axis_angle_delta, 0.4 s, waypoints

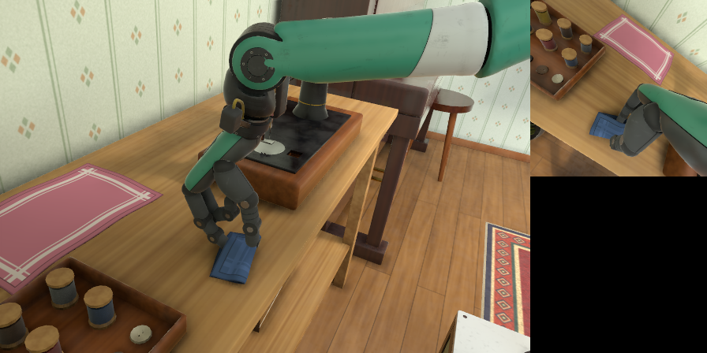R 350 -647 38, 1 45 -89, 5 -89 -45, 15, tips 21 33 154, 23 83 155, 9 54 92. Camera 773 -415 424, -79 -36 -50, -46 89 8

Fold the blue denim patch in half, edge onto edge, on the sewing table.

position: 0.2 -2.3 1.3; rotation: -1.00 -0.10 0.00 6.4; gripper: 1.6; thumb: 0.0 -0.1 -0.1; index: 0.0 0.0 0.0; middle: 0.0 0.0 0.0
